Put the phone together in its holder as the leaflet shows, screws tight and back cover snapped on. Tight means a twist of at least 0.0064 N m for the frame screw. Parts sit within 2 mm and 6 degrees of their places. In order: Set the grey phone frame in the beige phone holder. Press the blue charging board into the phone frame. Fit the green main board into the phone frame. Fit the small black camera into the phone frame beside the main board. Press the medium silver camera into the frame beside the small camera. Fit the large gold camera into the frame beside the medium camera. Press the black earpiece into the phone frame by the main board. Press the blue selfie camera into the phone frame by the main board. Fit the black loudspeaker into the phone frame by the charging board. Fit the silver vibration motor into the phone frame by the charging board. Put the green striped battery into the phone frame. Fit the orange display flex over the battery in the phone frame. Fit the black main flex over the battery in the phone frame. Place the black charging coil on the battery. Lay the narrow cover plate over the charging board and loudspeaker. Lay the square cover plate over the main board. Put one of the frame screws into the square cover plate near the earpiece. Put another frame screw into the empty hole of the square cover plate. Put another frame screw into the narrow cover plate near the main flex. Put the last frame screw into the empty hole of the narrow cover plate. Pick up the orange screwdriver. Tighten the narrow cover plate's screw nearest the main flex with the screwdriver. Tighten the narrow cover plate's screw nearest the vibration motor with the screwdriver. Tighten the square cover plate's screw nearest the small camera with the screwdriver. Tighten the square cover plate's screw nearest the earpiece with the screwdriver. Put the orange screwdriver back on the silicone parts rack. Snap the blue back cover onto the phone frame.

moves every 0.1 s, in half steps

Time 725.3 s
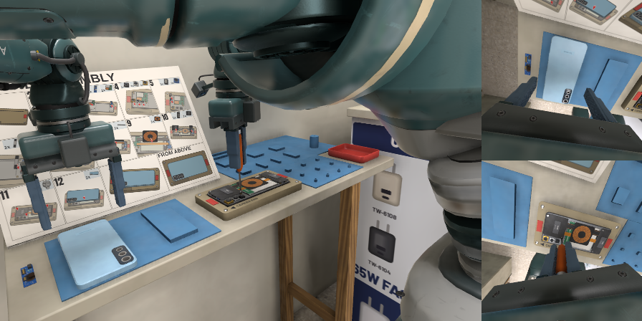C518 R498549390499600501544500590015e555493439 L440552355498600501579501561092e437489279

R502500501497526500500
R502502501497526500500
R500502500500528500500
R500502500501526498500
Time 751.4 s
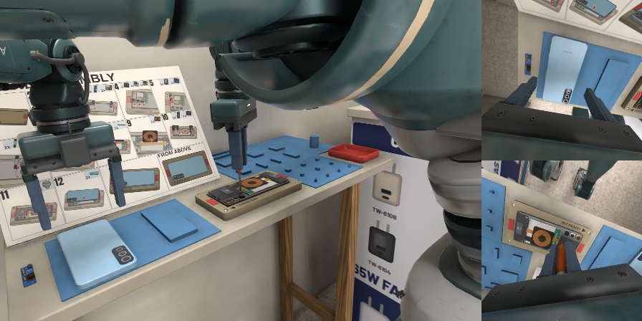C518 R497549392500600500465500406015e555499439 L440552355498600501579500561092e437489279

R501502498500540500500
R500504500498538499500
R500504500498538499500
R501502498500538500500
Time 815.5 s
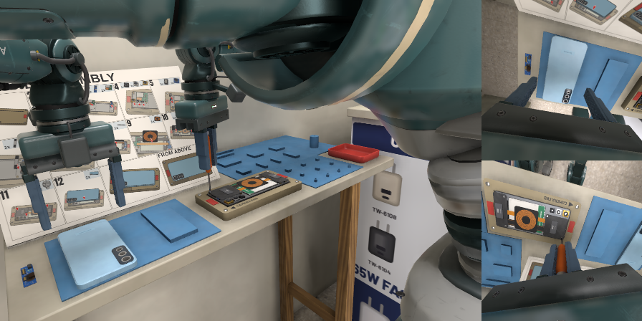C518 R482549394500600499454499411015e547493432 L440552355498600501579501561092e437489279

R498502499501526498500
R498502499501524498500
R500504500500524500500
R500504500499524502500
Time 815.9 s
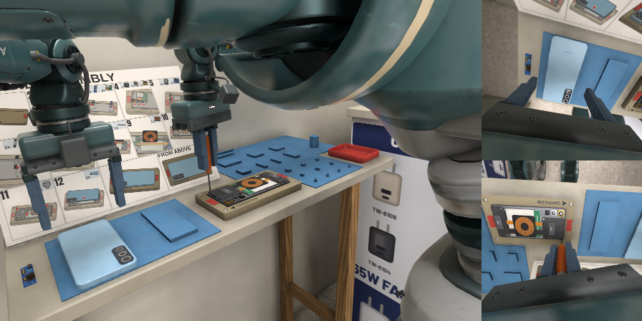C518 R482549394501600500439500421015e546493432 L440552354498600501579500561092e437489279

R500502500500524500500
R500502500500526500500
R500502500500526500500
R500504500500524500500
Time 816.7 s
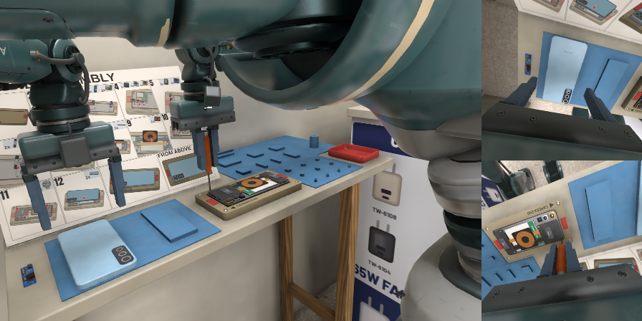C518 R482549394500600500416500446015e547494432 L440552355498600501579500561092e437489279

R500504500500524500500
R500502500500524500500
R500502500498526499500
R500504500498524499500
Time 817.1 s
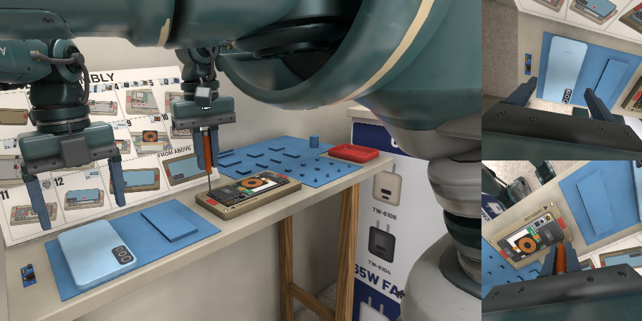C518 R483549394500600499407500464015e547494432 L440552355498600501579500561092e437489279

R500502500500524500500
R500502500500524500500
R500504500500524500500
R500502500500524500500
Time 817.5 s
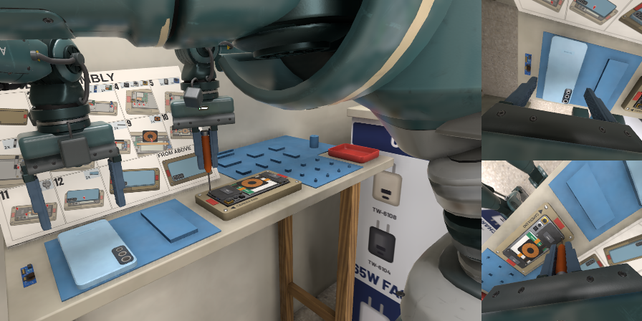C518 R483549394500600499402500481015e547495432 L440552355498600501579500561092e437489279

R500502500500524500500
R500502500500526500500
R500504500500524500500
R500502500500524500500
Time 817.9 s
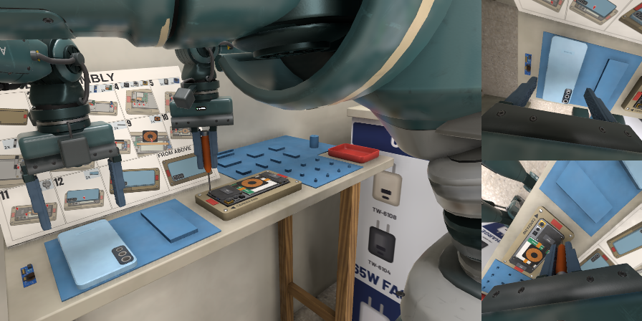C518 R483549394499600499400499497015e547495432 L440552355498600501579500561092e437489279

R499502502498524499500
R499502502498524499500
R500502500500524500500
R500502497503524500500
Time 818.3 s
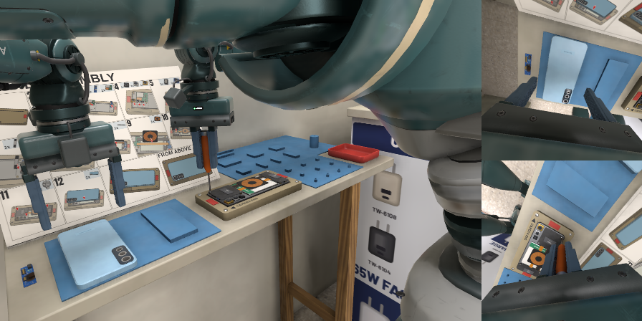C518 R483549394499600499401500517015e547495432 L440552355498600501579500561092e437489279

R498504499501526498500
R500502500500524500500
R500502500499524502500
R498502499500524500500
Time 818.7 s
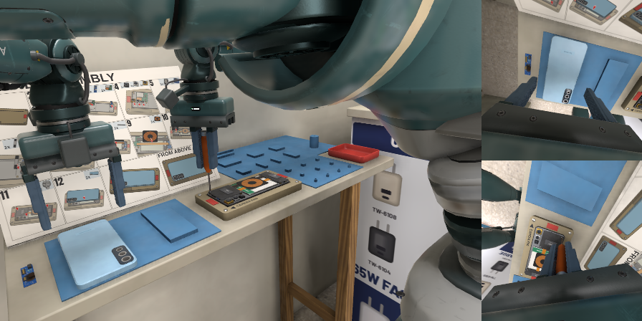C518 R483549394499600500406499534015e546495432 L440552355498600501579501561092e437489279

R499502502498524499500
R499502502498524499500
R500504500499526502500
R500502500500524500500
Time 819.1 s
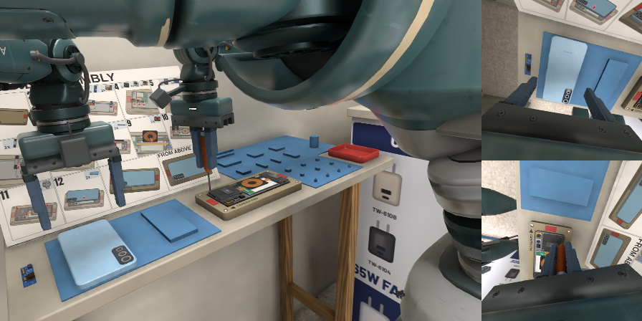C518 R483549394500600499413500549015e546496432 L440552355498600501579501561092e437489279

R500502500500518500500
R500504500500510500500
hold
R500502500
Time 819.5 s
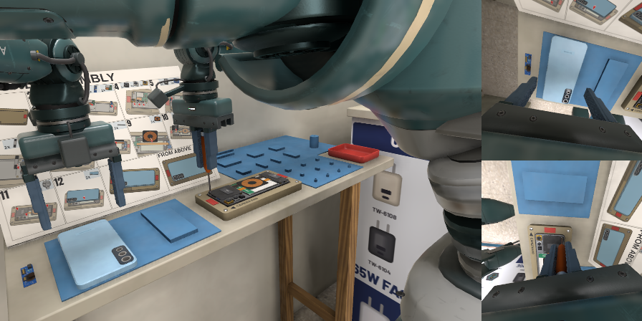C518 R483549393499600500419500558015e546496432 L440552355498600501579500561092e437489279

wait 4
R500500500
hold
R500498500
R498494499500492500500
R498494499500456500500
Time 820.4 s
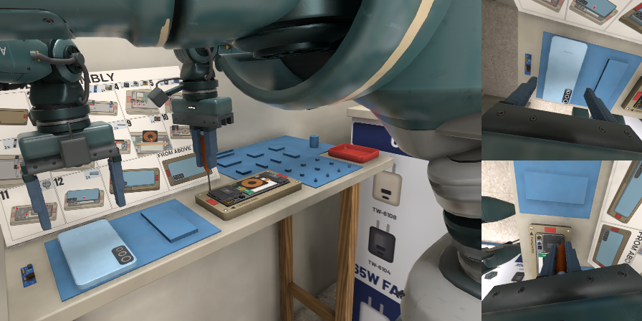C518 R483548393499600500415500553015e546495432 L440552355498600501579500561092e437489279

R500498500500416500500
R502502501500398500500
R500500500500394500500
R500500500500392500500
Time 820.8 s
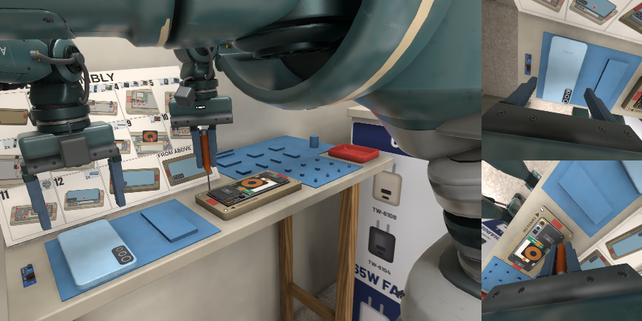C518 R482548394500600499402500482015e546494432 L440552355498600501579501561092e437489279

R500500500500392500500
R500500500500392500500
R500498500500392500500
R502498501500392500500
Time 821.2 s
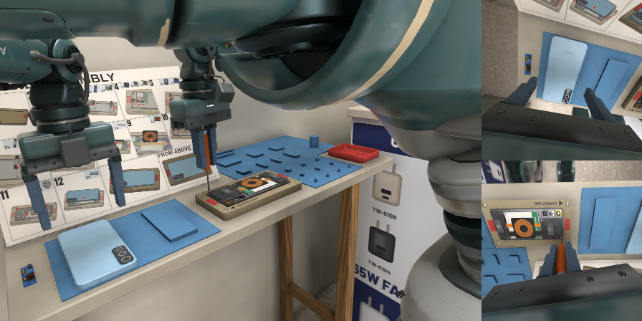C518 R481548394501600500435500424015e546493432 L440552355498600501579500561092e437489279

R502500501500392500500
R499500502500392500500
R499500502500392500500
R500500500500392500500
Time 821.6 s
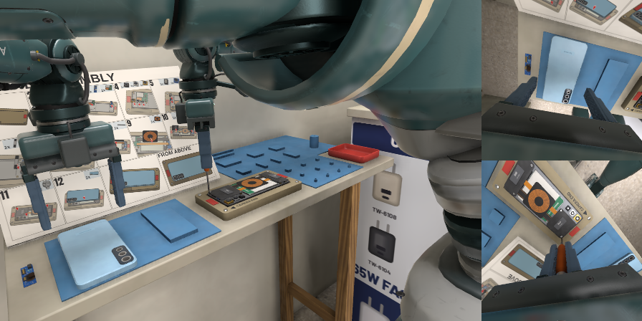C518 R481548394501600500519500402015e546492432 L440552355499600501579500561092e437489279

R501500498500392500500
R498500499500394500500
R498500499500392500500
R500500500500392500500
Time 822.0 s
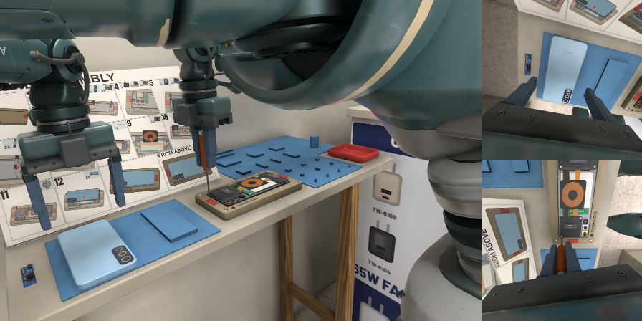C518 R480548392500600501583500444015e546491432 L440552355499600501579500561092e437489279

R502500501500392500500
R502500501500392500500
R500500500500392500500
R500500500500392500500
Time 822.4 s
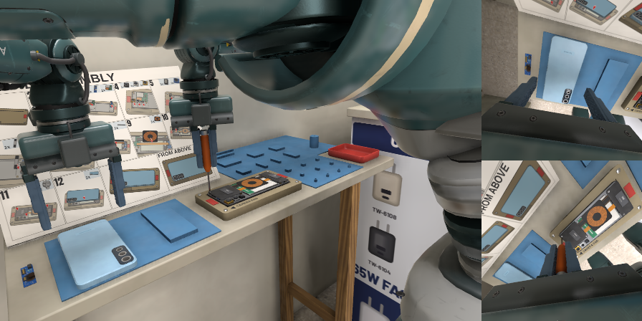C518 R481548392500600501598500519015e546490432 L440552355498600501579500561092e437489279

R500500500500390500500
R500498500500390500500
R500498500501400498500
R499500502501438498500
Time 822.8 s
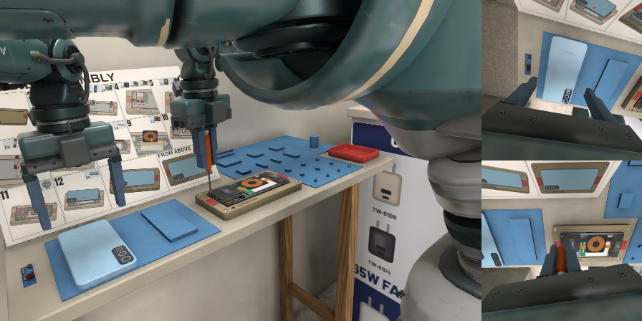C518 R482548392499600501560500580015e546490432 L440552355498600501579500561092e437489279

R499502504500476500500
hold
R500502503
hold
hold
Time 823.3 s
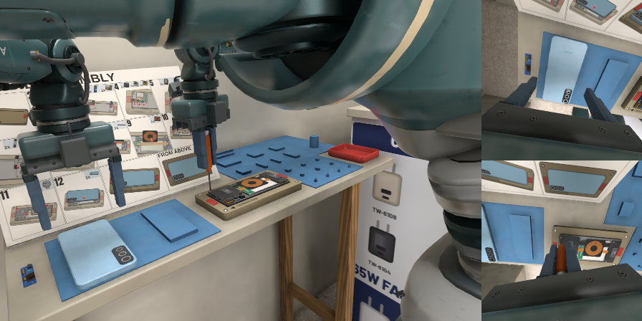C518 R482549392499600501556500583015e546490432 L440552355498600501579500561092e437489279

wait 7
R498500499
R500502497
hold
R500502500
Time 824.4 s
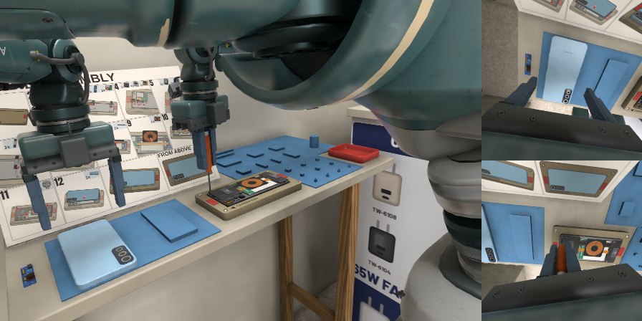C518 R482549392499600501556500583015e546490432 L440552355498600501579500561092e437489279

hold
hold
R500502500
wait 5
R500500500
hold
R502500501
hold
hold
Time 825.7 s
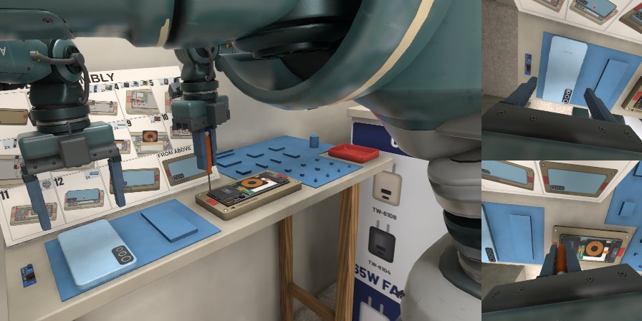C518 R482549392499600501556500583015e546490432 L440552354499600501579500561092e437489279

hold
R499502502
hold
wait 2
R498502499
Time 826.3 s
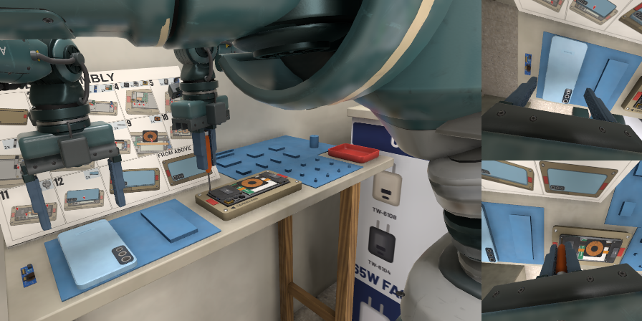C518 R482549392499600500556500583015e546490432 L440552354498600501579500561092e437489279

hold
R498500499
hold
R501500498
hold
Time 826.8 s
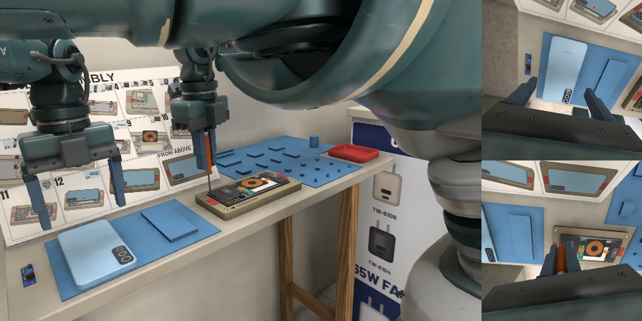C518 R482549392499600501556500583015e546490432 L440552355498600501579501561092e437489279

hold
R502500501
hold
R502502501
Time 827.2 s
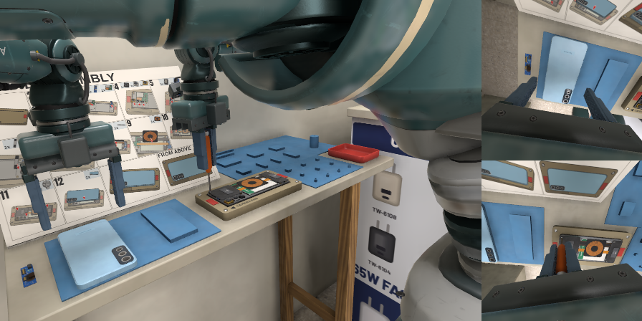C518 R482549392499600501556500583015e546490432 L440552355499600501579500561092e437489279

hold
R500502503
R499502502
hold
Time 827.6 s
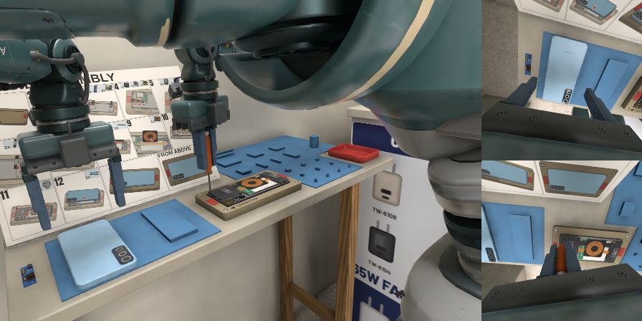C518 R482549392499600500556500583015e546490432 L440552354498600501579500561092e437489279

hold
hold
R500500500
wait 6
R500502500
hold
hold
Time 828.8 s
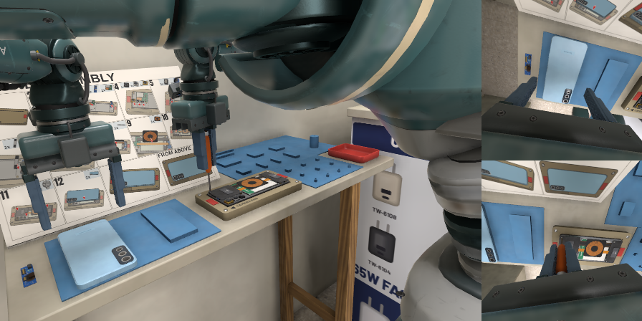C518 R482549392499600501556500583015e546490432 L440552355498600501579500561092e437489279

hold
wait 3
R500502500500508500500
R500504500500522500500
R500504500500534500500
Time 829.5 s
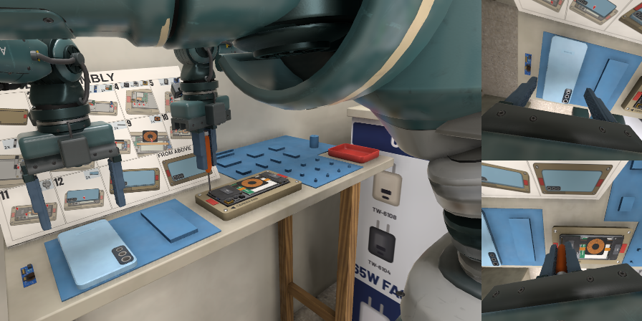C518 R482549392499600501564500577015e546490432 L440552355498600501579501561092e437489279

R500502500500540500500
R500504500500540500500
R500504500500540500500
R500502500500540500500
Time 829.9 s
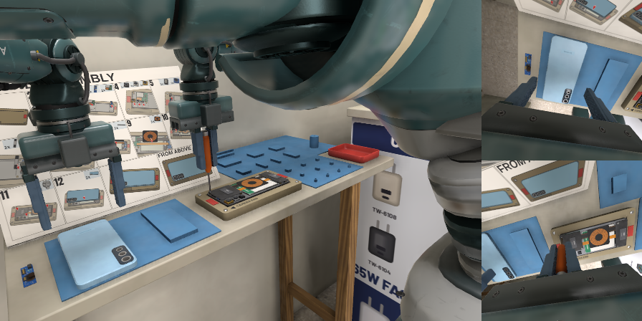C518 R482549392500600501584500555015e546490432 L440552354498600501579501561092e437489279

R500502500500540500500
R500504500500540500500
R500504500500538500500
R502502501499538502500
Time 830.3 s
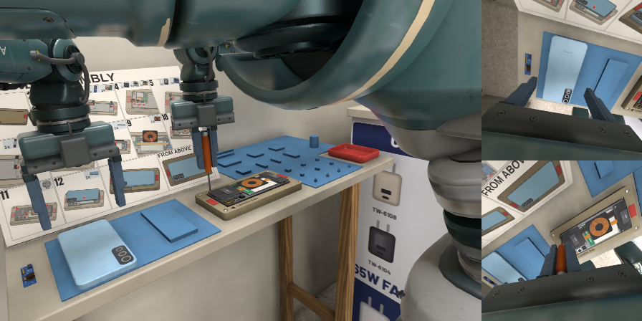C518 R481549392500600501594500533015e546490432 L440552354498600501579501561092e437489279

R502502501499540502500
R500504500500540500500
R500504500501540498500
R500502500500540500500
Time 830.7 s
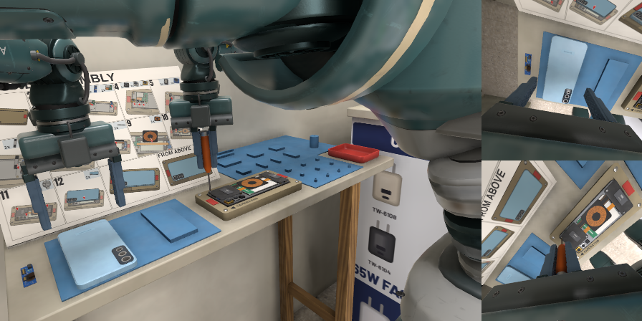C518 R481549393500600501600500501015e546490432 L440552354498600501579500561092e437489279

R500502500500540500500
R500502500500538500500
R500504500500538500500
R500502500500540500500
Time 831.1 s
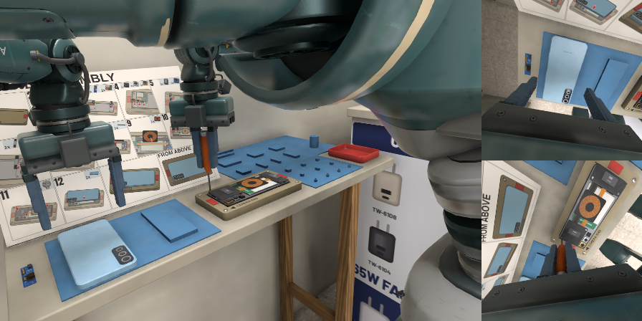C518 R481549393500600501596500473015e546490432 L440552354498600501579501561092e437489279

R500502500500540500500
R500502500500540500500
R502504501499540502500
R503504500499538502500
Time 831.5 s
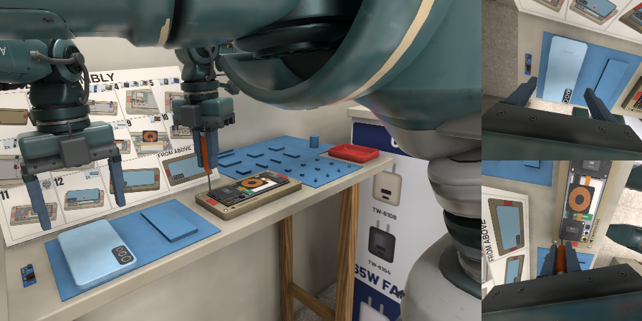C518 R481549393500600500584500446015e547491432 L440552354498600501579500561092e437489279

R501502498500538500500
R501502498501540498500
R500502500500540497500
R500504500498538499500
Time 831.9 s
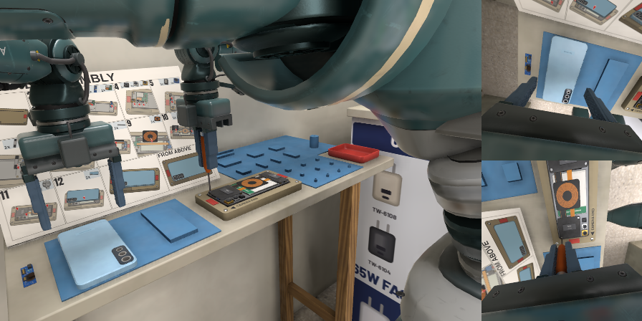C518 R481549393501600500566500424015e546491432 L440552354498600501579500561092e437489279

R501504498500538500500
R501502498500540500500
R501502498500540500500
R501504498500540500500
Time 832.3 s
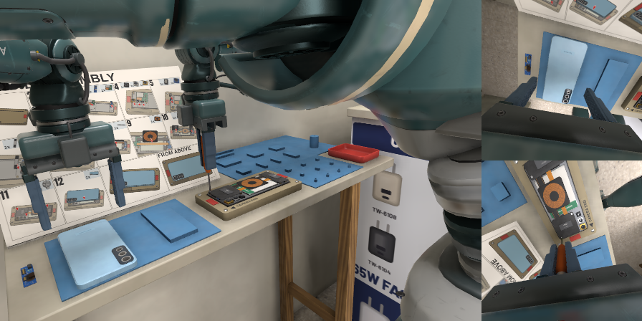C518 R481549394501600500541500409015e547491432 L440552355498600501579500561092e437489279

R501504498500538500500
R501502498500538500500
R500502500498538499500
R500504500498538499500
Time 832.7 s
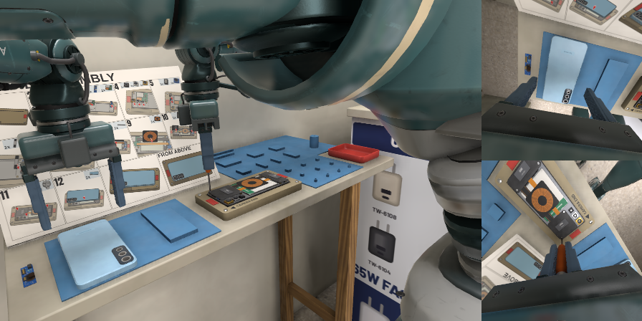C518 R481549394501600500514500401015e547491432 L440552355498600501579500561092e437489279

R501504498500538500500
R500502500500538500500
R501502498500540500500
R501504498500540500500
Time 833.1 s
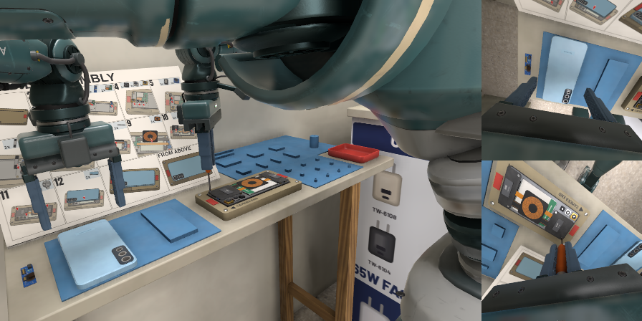C518 R481549394500600500485500401015e547492432 L440552355498600501579500561092e437489279

R501504498500538500500
R500502500498538499500
R500504500498538499500
R500504497501540498500
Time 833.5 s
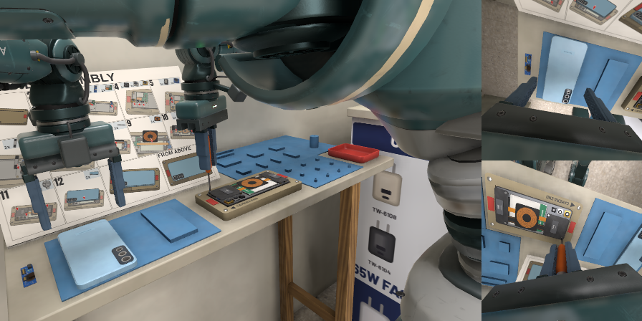C518 R482549394500600499461499408015e547492432 L440552355498600501579500561092e437489279

R498502499501540498500
R500502500500538500500
R500504500499538502500
R500502500500538500500
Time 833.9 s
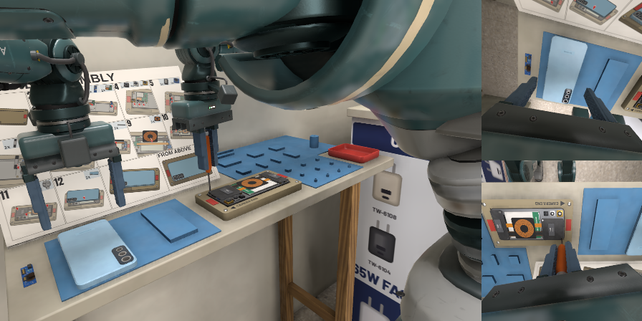C518 R482549394500600499436500423015e547492432 L440552355498600501579501561092e437489279

R500502500500538500500
R498504499500540500500
R498502499500540500500
R498502499500538500500
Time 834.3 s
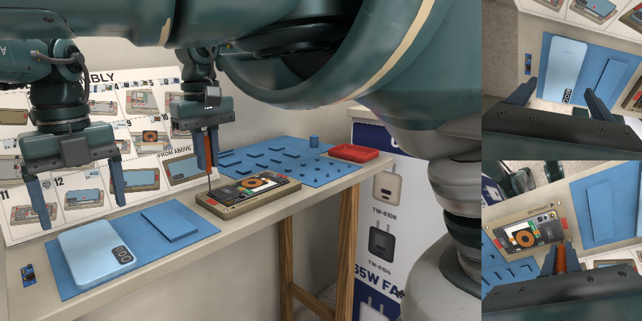C518 R482549394500600500415500447015e546492432 L440552355498600501579501561092e437489279

R498502499500538500500
R498502499500538500500
R498504499500538500500
R498502499500538500500
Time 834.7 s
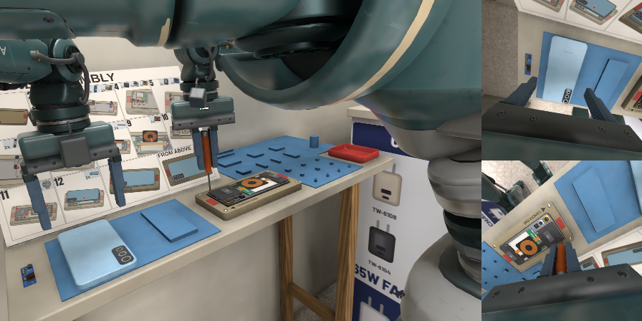C518 R483549394500600500404500473015e546492432 L440552355498600501579501561092e437489279

R500502500499540502500
R500502500499540502500
R498502499500538500500
R498502499500538500500
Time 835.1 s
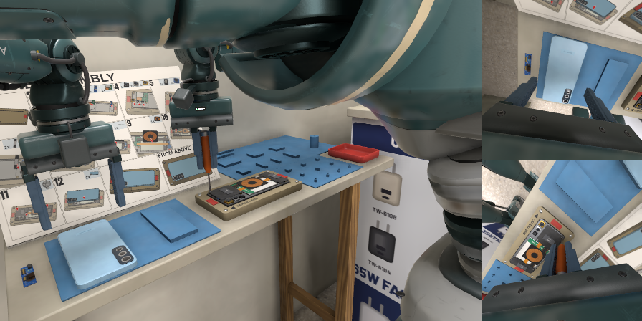C518 R483549394500600500400500498015e546493432 L440552355498600501579501561092e437489279

R498502499500538500500
R499502502497538500500
R497502500498538499500
R498502499500540500500
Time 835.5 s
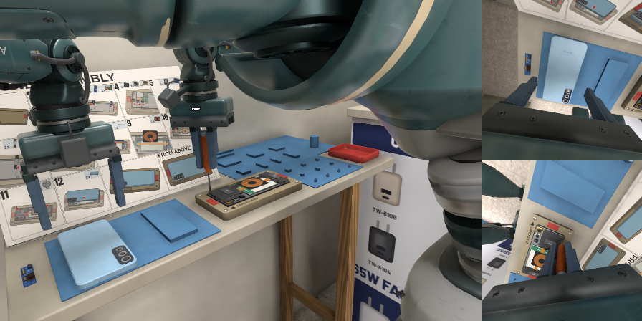C518 R483549394500600499404501530015e546493432 L440552355498600501579501561092e437489279

R501502498502538501500
R500502500499538502500
R499504502497538500500
R499502502498530499500
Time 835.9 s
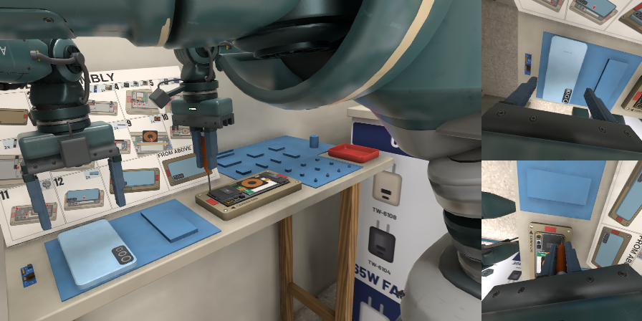C518 R483549393500600499416500555015e546494432 L440552355498600501579501561092e437489279

R500502500500516500500
hold
R500504500
hold
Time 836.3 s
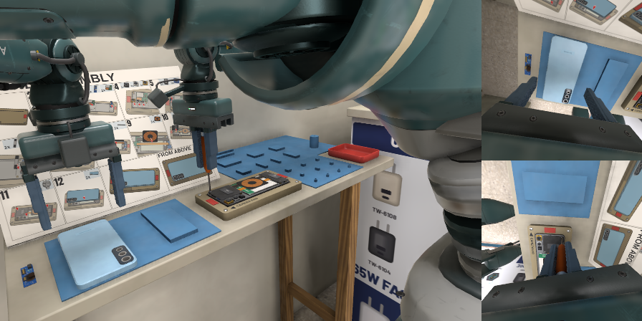C518 R483549393499600499419500558015e546494432 L440552355498600501579501561092e437489279

hold
R500500500
hold
R500498500
R500496500500492500500
R500496500500456500500
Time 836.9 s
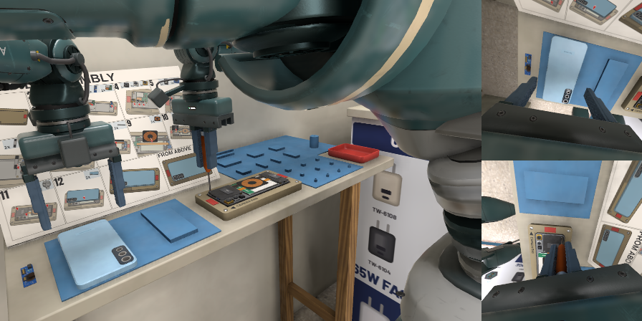C518 R483549393500600499415500553015e546493432 L440552355499600501579500561092e437489279

R500498500500416500500
R499500502500396500500
R499500502500394500500
R498500499500392500500
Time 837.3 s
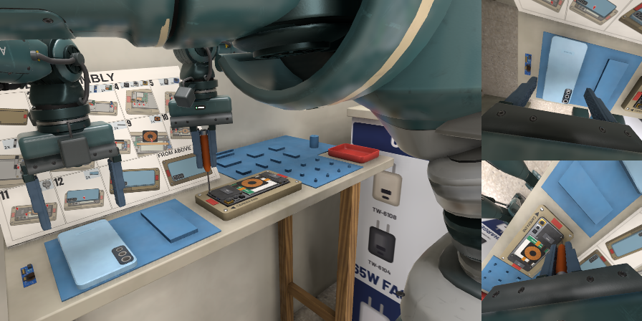C518 R482549394500600499402500482015e546493432 L440552355498600501579500561092e437489279

R498500499500392500500
R498498499500394500500
R500498500499392502500
R503500500499392502500
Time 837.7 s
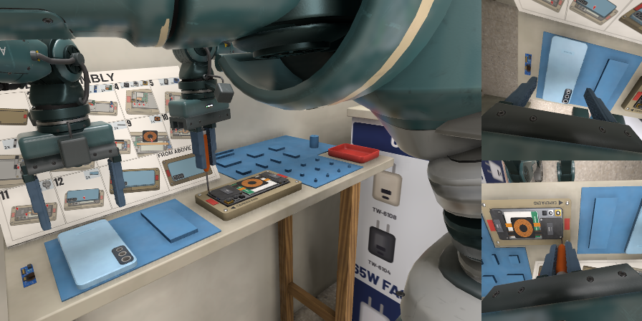C518 R481548394501600499443500418015e546492432 L440552355498600501579500561092e437489279

R500500500500392500500
R500500500500392500500
R500500500500392500500
R502500501500392500500
